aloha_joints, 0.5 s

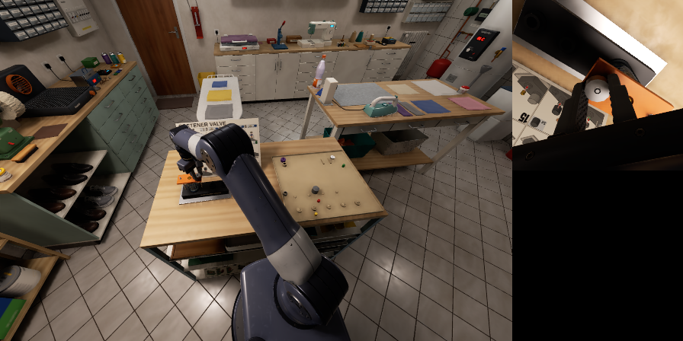R joints -34 59 50 0 72 163, 561 339 142, -1 0 -100, -77 63 1, 25. Torso joints 591. Base. Head -8 49. Camera 19 143 754, 65 -10 -75, -15 -99 0
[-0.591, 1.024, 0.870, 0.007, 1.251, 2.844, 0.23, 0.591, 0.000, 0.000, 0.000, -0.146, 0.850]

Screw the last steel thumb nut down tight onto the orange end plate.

[-0.591, 1.022, 0.860, 0.006, 1.265, 2.844, 0.33, 0.591, 0.000, 0.000, 0.000, -0.148, 0.850]
